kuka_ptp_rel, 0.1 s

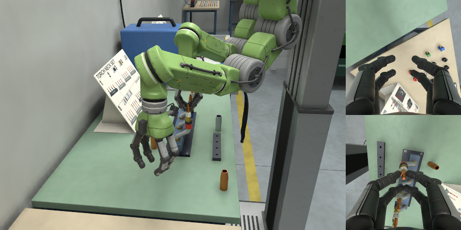R joints -51 -8 36 88 112 157 153, 317 94 185, 0 0 -100, 99 17 0, 9, tips 18 -11 147, 18 14 147, -18 7 146, -18 -7 146. L joints 44 -17 59 70 127 137 53, 370 485 201, 4 7 -100, -86 50 0, 34, tips 18 25 147, 18 -25 146, -18 -25 146, -18 25 146. Torso joints 848. Base. Camera 230 1089 652, 13 -88 -45, -99 -13 -3

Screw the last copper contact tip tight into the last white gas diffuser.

R: PTP_REL {A1 0.05, A2 -0.07, A3 0.03, A4 0.06, A5 0.01, A6 0.01, A7 -0.05}
R: GRIP(11.3)
R: SET_thumb({thumb_x 0.0, thumb_y -1.3, thumb_z -0.3})
R: SET_middle({middle_x 0.0, middle_y 1.3, middle_z -0.3})
R: SET_ring({ring_x 0.0, ring_y -1.4, ring_z -0.2})
L: PTP_REL {A1 -0.06, A2 -0.07, A3 0.05, A4 0.06, A5 -0.06, A6 0.04, A7 0.02}
